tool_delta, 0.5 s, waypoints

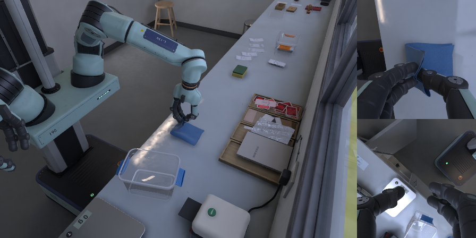R -430 479 394, 0 100 0, -18 0 98, 44, tips 0 -34 176, 15 32 178, -15 32 178. L 17 691 770, -12 99 7, 86 14 -49, 0, tips 0 10 177, 15 -6 179, -15 -7 178. Camera 773, 0 67 74, 100 0 0

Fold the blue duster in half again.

R500500500500500500501t500500500i500500500m500499500 L502562532512500500500t500484492i500513494m500510495
